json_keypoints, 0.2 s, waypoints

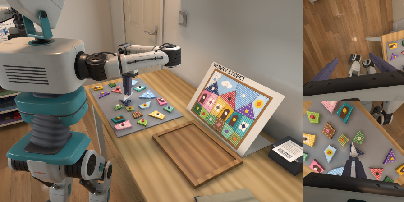R 340 -272 853, 0 1 -100, 35 94 1, 13. L 332 280 1045, 0 0 -100, 50 -87 0, 128. Base. Camera -713 -571 1451, 85 13 -52, 15 -99 0
{"right": {"points": [340.0, -272.6, 973.1, 334.4, -287.0, 853.0, 345.9, -256.2, 853.3]}, "left": {"points": [331.7, 279.4, 1165.0, 369.1, 215.6, 1044.9, 294.8, 343.6, 1045.1]}, "base": [0.0, 0.0, 0.000]}

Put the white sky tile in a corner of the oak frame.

{"right": {"points": [335.9, -323.0, 972.9, 329.6, -335.9, 852.9, 343.0, -310.3, 852.9]}, "left": {"points": [331.5, 279.1, 1165.1, 368.9, 215.5, 1044.9, 294.7, 343.6, 1045.2]}}
